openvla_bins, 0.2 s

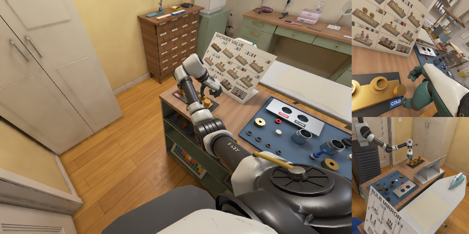R 179 -119 775, 0 63 78, 100 -7 6, 54, tips 15 12 124, 24 81 125, 6 81 125, -10 40 66, -22 39 59. Base. Head -25 50. Camera 643, 0 -63 -77

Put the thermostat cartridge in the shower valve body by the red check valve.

128 126 126 128 123 124 142 128 128 128 128 128 128 128 128 128 128 128 128 129 128 129 128 128 128 128 128
